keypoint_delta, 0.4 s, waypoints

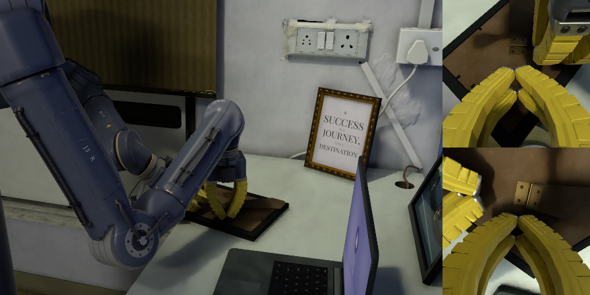R 18 552 1014, 3 100 5, 99 -4 17, 0. L -42 544 1052, 74 65 19, 25 0 -97, 0. Camera 571, 0 35 94, 100 -1 0

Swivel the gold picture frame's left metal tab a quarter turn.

R500496499499500500499500500 L498521501498502500498502500
